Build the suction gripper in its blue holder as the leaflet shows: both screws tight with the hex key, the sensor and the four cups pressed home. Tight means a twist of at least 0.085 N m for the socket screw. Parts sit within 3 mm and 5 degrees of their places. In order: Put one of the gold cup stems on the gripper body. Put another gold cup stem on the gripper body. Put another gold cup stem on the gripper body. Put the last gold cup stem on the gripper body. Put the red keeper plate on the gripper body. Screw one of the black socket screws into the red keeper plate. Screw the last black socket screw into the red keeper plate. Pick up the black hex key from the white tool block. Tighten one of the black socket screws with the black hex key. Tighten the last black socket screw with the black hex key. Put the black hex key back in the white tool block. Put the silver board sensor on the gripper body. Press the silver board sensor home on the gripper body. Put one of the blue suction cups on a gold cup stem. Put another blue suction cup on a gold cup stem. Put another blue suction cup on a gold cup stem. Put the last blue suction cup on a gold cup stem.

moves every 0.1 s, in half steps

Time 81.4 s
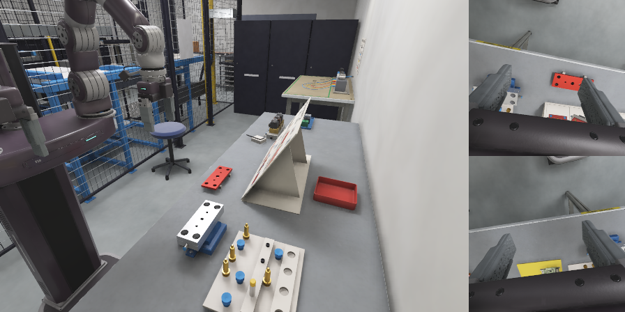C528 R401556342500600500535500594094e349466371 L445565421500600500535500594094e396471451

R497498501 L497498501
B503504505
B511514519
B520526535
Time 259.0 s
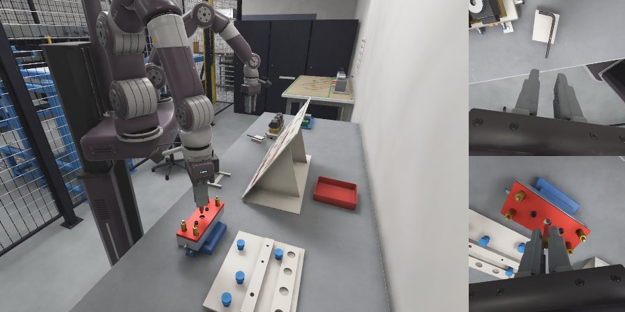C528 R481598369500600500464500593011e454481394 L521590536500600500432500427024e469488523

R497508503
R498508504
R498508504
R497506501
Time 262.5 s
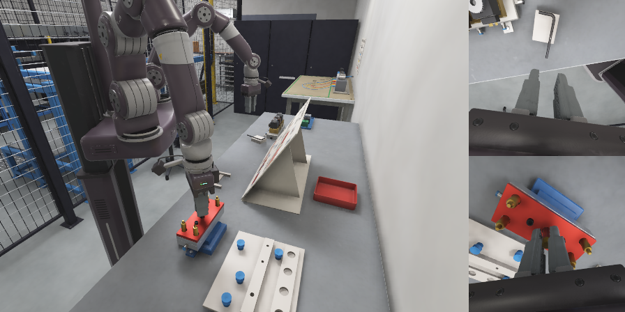C528 R480605369500600499464501593011e458485390 L521590536500600500432500427024e469488523

hold
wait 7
R497498501500500500514
R497498501500500500512
hold
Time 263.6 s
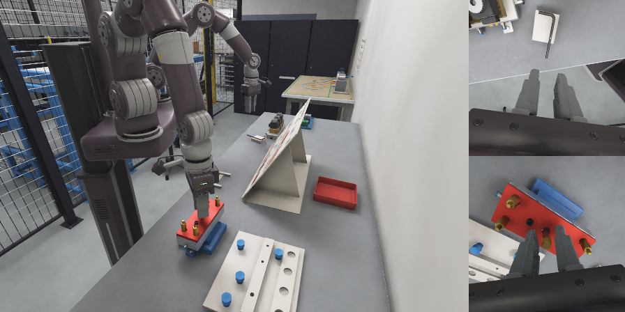C528 R480605369500600499464500593025e458485390 L521590536500600500432500427024e469488523

hold
R497492501
R499480502
R499464502
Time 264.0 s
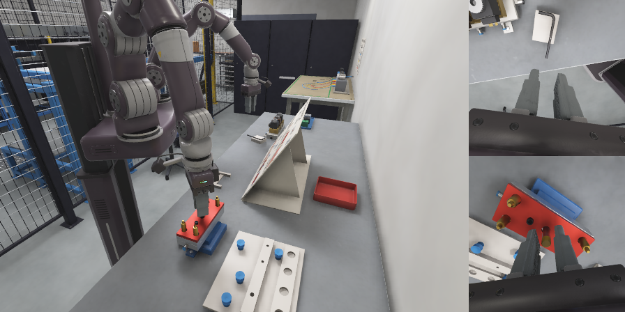C528 R480604369500600499464501593023e457484391 L521590536500600500432500427024e469488523

R499448502
R503450499500500500508
R508466497
R523484489
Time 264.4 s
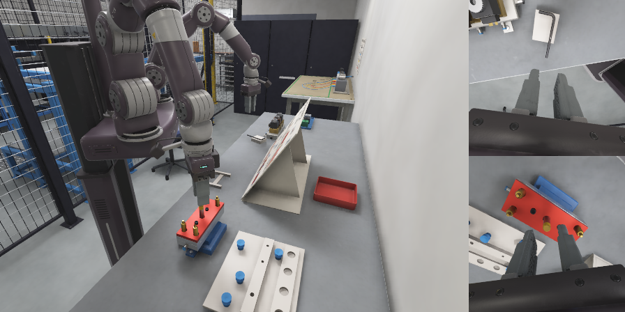C528 R481594369500600499464501593031e453479395 L521590536500600500432500427024e469488523

R545496479
R564514470
R576532460
R573544461499500497500
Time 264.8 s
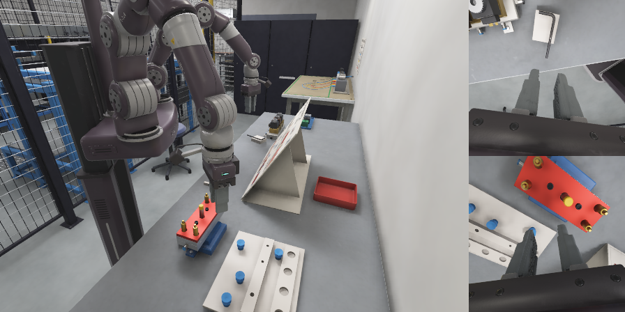C528 R494597363499600500464500593031e462484390 L521590536500600500432500427024e469488523

R562546471
R543538483
R527524490
R511512494500500500500
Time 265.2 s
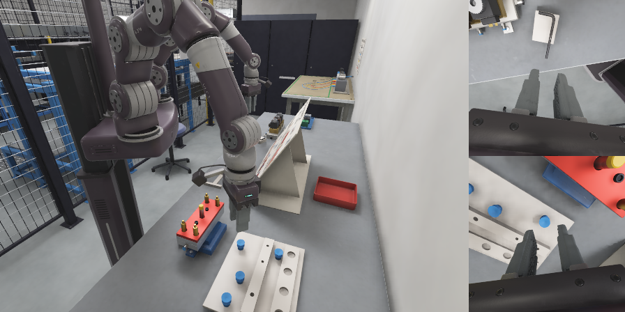C528 R505606358500600500464500593031e471493384 L521590536500600500432500427024e469487523

R503504499500500500500
hold
hold
hold
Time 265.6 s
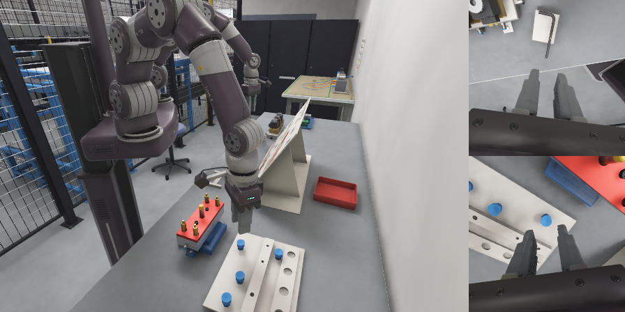C528 R505606358500600500464500593031e472494384 L521590536500600500432500427024e469487523

R487490505500500500495
R476480509500502500500
R455462517500504500497
R436446523
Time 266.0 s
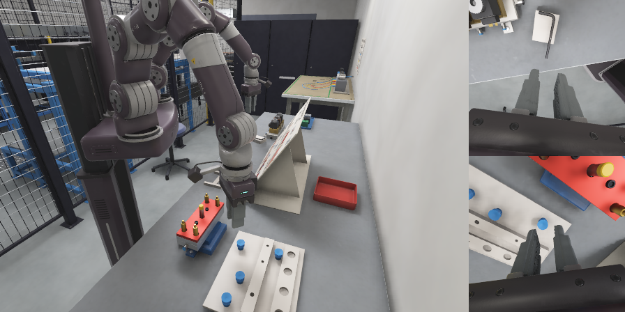C528 R502604359500600500465500594023e468489386 L521590536500600500432500427024e469487523

R423440528500498500500
R420446529500494500500
R429472529
R445496528
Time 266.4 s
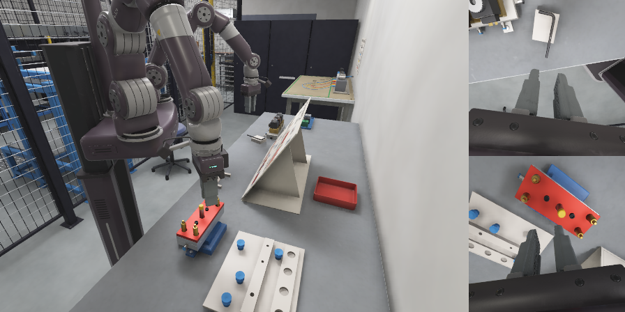C528 R485592365501600499463501593023e454479394 L521590536500600500432500427024e469488523

R466512522
R480516515502502501500
R490510508
hold
